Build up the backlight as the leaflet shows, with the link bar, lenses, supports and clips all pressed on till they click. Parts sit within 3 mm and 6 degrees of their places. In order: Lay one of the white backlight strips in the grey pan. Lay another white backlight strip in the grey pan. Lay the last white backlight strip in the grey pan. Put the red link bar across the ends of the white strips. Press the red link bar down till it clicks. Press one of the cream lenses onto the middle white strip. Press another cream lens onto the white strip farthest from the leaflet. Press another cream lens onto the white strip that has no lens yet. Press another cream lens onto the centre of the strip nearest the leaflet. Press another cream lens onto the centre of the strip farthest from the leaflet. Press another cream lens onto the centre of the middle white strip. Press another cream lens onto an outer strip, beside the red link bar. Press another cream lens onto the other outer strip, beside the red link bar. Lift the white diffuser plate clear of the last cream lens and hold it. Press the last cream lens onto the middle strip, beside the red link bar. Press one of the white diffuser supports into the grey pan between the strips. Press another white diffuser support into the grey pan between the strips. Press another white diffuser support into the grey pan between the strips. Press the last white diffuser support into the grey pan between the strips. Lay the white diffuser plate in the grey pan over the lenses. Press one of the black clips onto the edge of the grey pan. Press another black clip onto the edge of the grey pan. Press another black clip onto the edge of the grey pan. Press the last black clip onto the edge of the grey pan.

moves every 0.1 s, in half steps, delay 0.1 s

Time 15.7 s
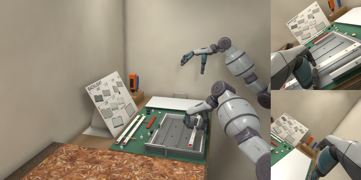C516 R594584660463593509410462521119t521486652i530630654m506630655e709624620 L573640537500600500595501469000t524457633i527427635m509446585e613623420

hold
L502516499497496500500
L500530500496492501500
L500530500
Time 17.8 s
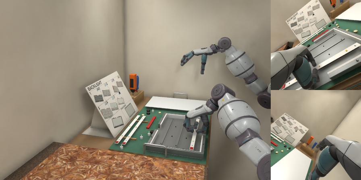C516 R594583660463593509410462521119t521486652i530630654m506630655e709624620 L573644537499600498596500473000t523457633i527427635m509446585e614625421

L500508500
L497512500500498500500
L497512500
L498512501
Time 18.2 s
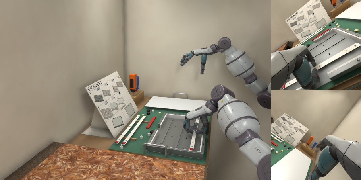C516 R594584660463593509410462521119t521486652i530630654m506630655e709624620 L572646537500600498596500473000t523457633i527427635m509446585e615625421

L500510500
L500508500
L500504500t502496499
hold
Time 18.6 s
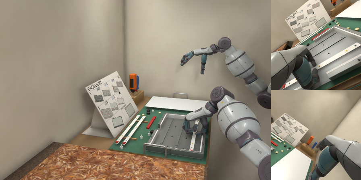C516 R594584660463593509410462521119t521486652i530630654m506630655e709624620 L572648537500600498596500474000t523457633i527427635m509446585e615625420

hold
Lt500498499i500502499
Lt500501500i500501500
Li500499500
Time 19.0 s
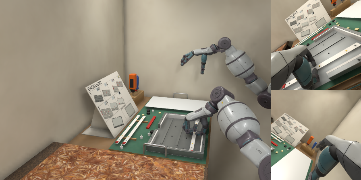C516 R594584660463593509410462521119t521486652i530630654m506630655e709624620 L572647537500600498596500473000t524457633i527427635m509446585e615625420

Lt500501500
Lt500502500i500498500
Lt500502500i500498500
Lt500502500
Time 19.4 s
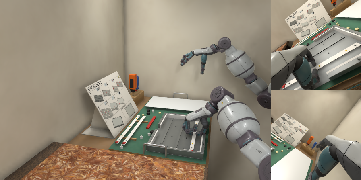C516 R594584660463593509410462521119t521486652i530630654m506630655e709624620 L572648537500600498596500473002t523458633i527426635m509446585e615625420

Lm500500504
L500488500i500499500m500500506
L500466500t501500500m500500506
L488446504m500500504
L463440509500500500500e461482520
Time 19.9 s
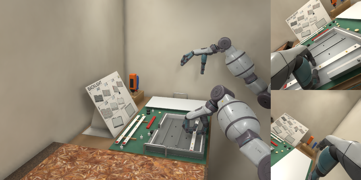C516 R594584660463593509410462521119t521486652i530630654m506630655e709624620 L572644537499600499596500473004t524460633i527424635m509446590e615625421

L435450516502502499500m500500502e451474525
L413470522e452474529
L401486526e457476533
L398494528e460476533
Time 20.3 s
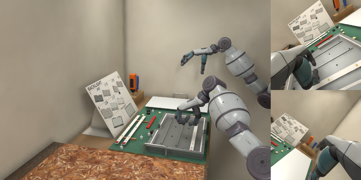C516 R594584660463593509410462521119t521486652i530630654m506630655e709624620 L560634540500600499596500473004t524459633i527424635m509446593e606620426

L396496527501502502500e461476532
L398498525e463476531
L398500525503502500500e464474533
L398500525e465472534
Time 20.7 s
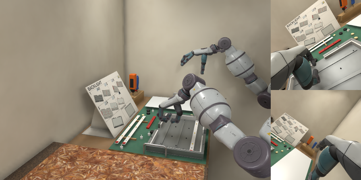C516 R594584660463593509410462521119t521486652i530630654m506630655e709624620 L538634546500600498596499472004t524459633i527424635m509446593e597615434

L397500524501502502500
L398502525
L398506525502502503500
L401514526
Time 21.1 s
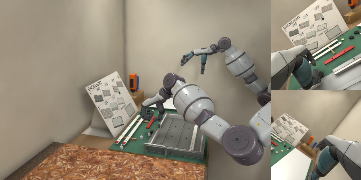C516 R594584660463593509410462521119t521486652i530630654m506630655e709624620 L516633551501600499595498470004t524459633i527424635m509446593e589608443

L415524521
L437534515e486486525
L466534507
L487518502
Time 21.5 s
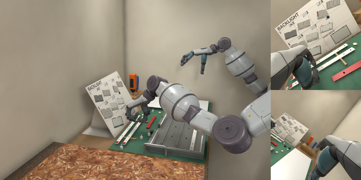C516 R594584660463593509410462521119t521486652i530630654m506630655e709624620 L498638556501600499595499470004t524459633i527424635m509446593e584603452

hold
hold
hold
hold
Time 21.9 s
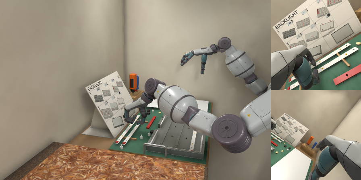C516 R594584660463593509410462521119t521486652i530630654m506630655e709624620 L497640556500600500595500470004t524459633i527424635m509446593e584603452

L500518500500502500500
L500532500
L502534499
L500522500
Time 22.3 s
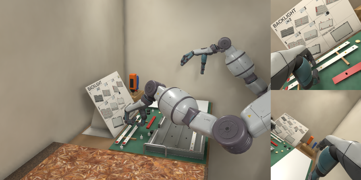C516 R594584660463593509410462521119t521486652i530630654m506630655e709624620 L497644556500600500595500469004t524459633i527424635m509446593e585604452

L500516500
L500510500
L500504500
hold
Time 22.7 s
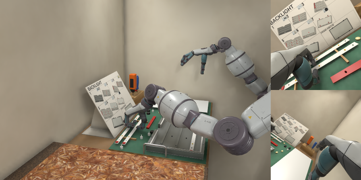C516 R594584660463593509410462521119t521486652i530630654m506630655e709624620 L497647556500600500595500469004t524459633i527424635m509446593e586605452

hold
Lt500497500i500503500
Lt500495500i500504500
Li500504500
Lt500501500i499500500
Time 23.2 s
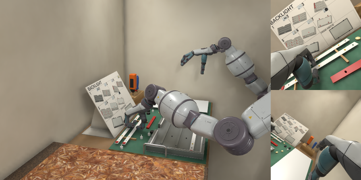C516 R594584660463593509410462521119t521486652i530630654m506630655e709624620 L497647556500600500595500469001t524457633i527426635m509446593e586606452

Lt500499499i500502499m500500499
Lt500498498i500503498m500500497
L500494500m500501496
L500480500t500497499m500500496
L506462498m500500496
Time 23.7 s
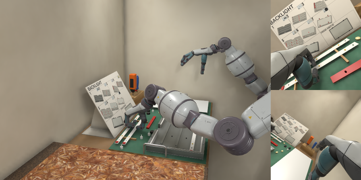C516 R594584660463593509410462521119t521486652i530630654m506630655e709624620 L497647556500600500595500469000t524457633i527427635m509446590e586606452

L521448495m500500497
L546452489i501503499m500500497
L573466483e514514461
L592484477e524522454
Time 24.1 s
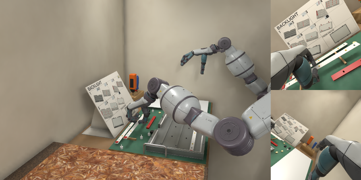C516 R594584660463593509410462521119t521486652i530630654m506630655e709624620 L502638555499600500595501469000t524456633i527427635m509446586e586605449

L597492478e530528456
L600498479e533528460
L602500477e533528460
L600500476e534526461
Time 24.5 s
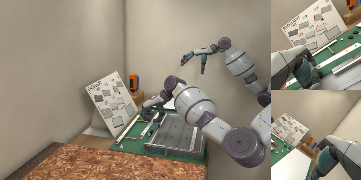C516 R594584660463593509410462521119t521486652i530630654m506630655e709624620 L522635550499600500595501469000t524456633i527427635m509446585e592611439

L600502476e536524465
L596504476e536524467
L593510479e535522470
L579520481e533522474
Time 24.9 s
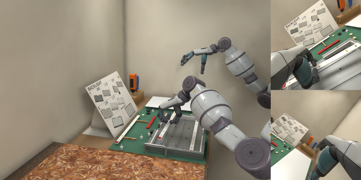C516 R594583660463593509410462521119t521486652i530630654m506630655e709624620 L543635545499600501595501469000t524456633i527427635m509446585e600616431

L554524486e526516482
L530524494
hold
L503502500
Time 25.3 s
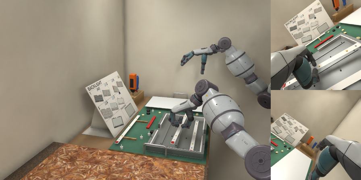C516 R594584660463593509410462521119t521486652i530630654m506630655e709624620 L555640542499600500595501469000t524456633i527427635m509446585e606620426

hold
hold
L500516503497492500500
L498528504497488500500
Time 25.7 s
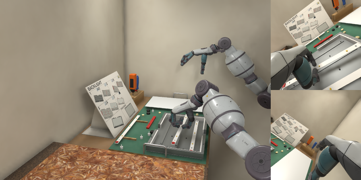C516 R594584660463593509410462521119t521486652i530630654m506630655e709624620 L556640542500600500595500469000t524456633i527427635m509446585e606620426

L500530503497490500500
L500522500498496501500
L500516500
L500512500t502497499i500503499m500499499
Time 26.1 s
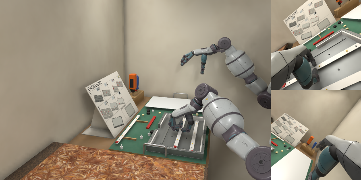C516 R594584660463593509410462521119t521486652i530630654m506630655e709624620 L556646543500600498597500475000t524456633i527427635m509446585e608622429

L500510500
L500510500
hold
hold
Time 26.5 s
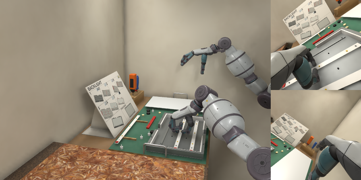C516 R594584660463593509410462521119t521486652i530630654m506630655e709624620 L555648543500600498597500475000t524457633i527427635m509445584e609623428

hold
Lt501498499i500502499
Lt499500500i500501500
Lt500501500i500499500
hold
Lt500502500i500498500
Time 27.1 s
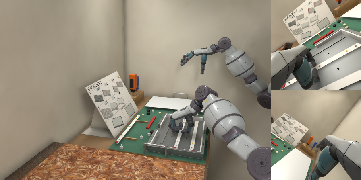C516 R594584660463593509410462521119t521486652i530630654m506630655e709624620 L555648543500600498597500475000t524457633i527427635m509445584e609623428

Lt500502500i500498500
Lt501502500i500498500
hold
L500488500t500501500
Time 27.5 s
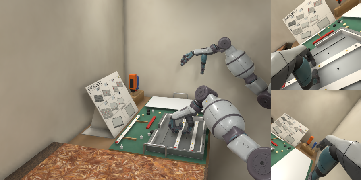C516 R594584660463593509410462521119t521486652i530630654m506630655e709624620 L555648543500600498597500475004t524459633i527425635m509445584e609623428

L500464500m500500504
L483446504501500502500m500501506e473482510
L458440510501502502500m500500507
L431452517501502502500
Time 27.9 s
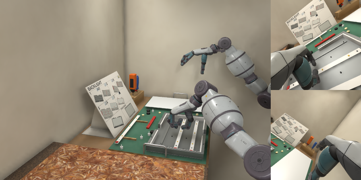C516 R594583660463593509410462521119t521486652i530630654m506630655e709624620 L553640543499600499597501475004t524460633i527424635m509446589e606621429

L411472523501502502500m500500503
L401488526502502503500
L398496525503502505500e461472528
L397500524502504506500e462470527
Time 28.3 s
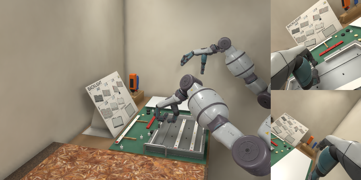C516 R594584660463593509410462521119t521486652i530630654m506630655e709624620 L534634548498600500596502473004t524460633i527424635m509446593e598616436

L395500525502504506500e466470531
L395498525503502505500e468470535
L395500525503502505500e469470536
L395504525505502507500e470472538
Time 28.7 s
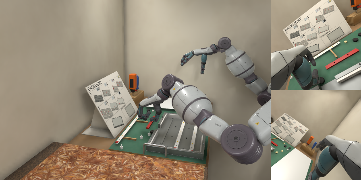C516 R594584660463593509410462521119t521486652i530630654m506630655e709624620 L512634554495600500596505471004t524460633i527424635m509446593e589609443

L397510524505502507500e472472540
L413522519503502505500
L439534514503502505500
L466532507
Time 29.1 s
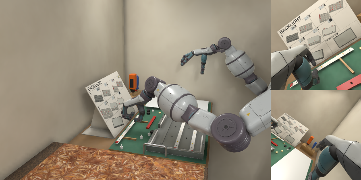C516 R594584660463593509410462521119t521486652i530630654m506630655e709624620 L491637559493600502595507470004t524460633i527424635m509446593e583603453

L486518500
hold
hold
hold
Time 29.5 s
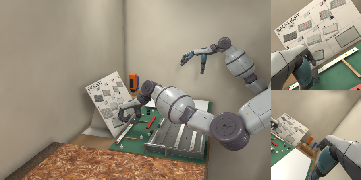C516 R594583660463593509410462521119t521486652i530630654m506630655e709624620 L488640559492600503595509469004t524460633i527424635m509446593e583602455

hold
L500518500
L500532500
L502534499
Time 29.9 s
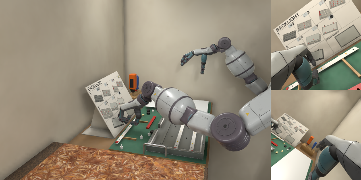C516 R594584660463593509410462521119t521486652i530630654m506630655e709624620 L488643559492600503595509469004t524460633i527424635m509446593e583603455

L500524500
L500516500
L500510500
hold
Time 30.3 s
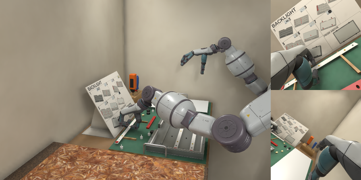C516 R594584660463593509410462521119t521486652i530630654m506630655e709624620 L488648559492600503595509469004t524460633i527424635m509446593e585605455

hold
Lt500498500i499501500
Lt500495500i500505500
hold
Li500499500
Lt501500500i500501499
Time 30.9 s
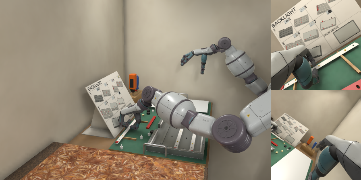C516 R594584660463593509410462521119t521486652i530630654m506630655e709624620 L488647559492600503595509469001t524457633i527426636m509446593e585605455

Lt501499499i501503498m500500497
L500500500m500501496
L500486500t501498499i501504498
L503470500t500498499m500500496
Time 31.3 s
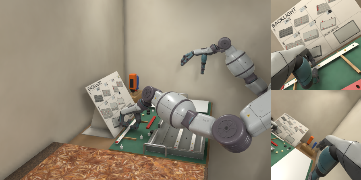C516 R594584660463593509410462521119t521486652i530630654m506630655e709624620 L488648559492600503595509469000t524457633i527426635m509446590e585605455

L515452497499500498500i500503499
L536448492t500497499m500499497e494492477
L563458485498500497500
L587476481498500494500
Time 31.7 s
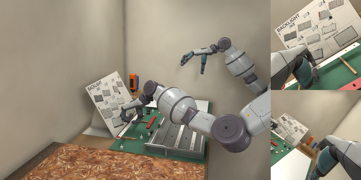C516 R594584660463593509410462521119t521486652i530630654m506630655e709624620 L492639558492600503595508469000t524457633i527427635m509446586e584603452

L600492479498500494500
L600498479498500494500
L601502480497500492500e527524462
L598504480497500492500
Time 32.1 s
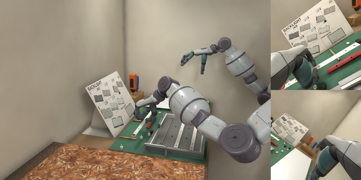C516 R594584660463593509410462521119t521486652i530630654m506630655e709624620 L512635554495600502595506469000t524457633i527427635m509446585e590609443

L595508479497500492500
L591514480
L570522485497500495500
L545524491
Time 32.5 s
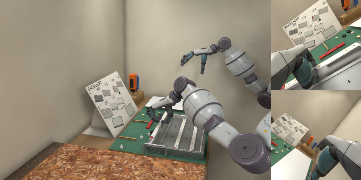C516 R594584660463593509410462521119t521486652i530630654m506630655e709624620 L532637549498600501595502470000t524457633i527427635m509446585e597615436

L519518496
hold
hold
hold
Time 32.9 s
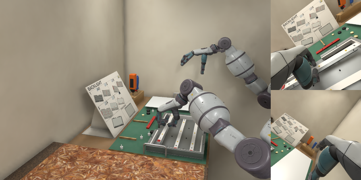C516 R594584660463593509410462521119t521486652i530630654m506630655e709624620 L538640548499600500595501470000t524457633i527427635m509446585e600617434

L503514500499498498500
L503528500497496500500e504504502
L501530502
L498520501
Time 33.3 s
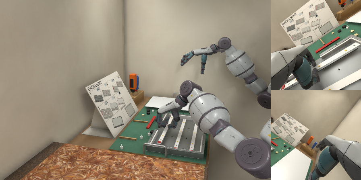C516 R594584660463593509410462521119t521486652i530630654m506630655e709624620 L539643548500600499596499471000t524457633i527427635m509446585e600618435

L499516498
L500514500
L500508500
L500506500
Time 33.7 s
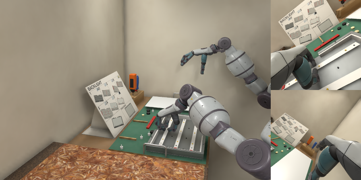C516 R594584660463593509410462521119t521486652i530630654m506630655e709624620 L538647548500600499596500471000t524457633i527427635m509446585e601619435

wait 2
Lt500498499i500502499m500500499
Lt500499500i500501500
Lt500501500i500499500m500500501
Lm500500501
Lt500502500i500498500
L500502500t500502500
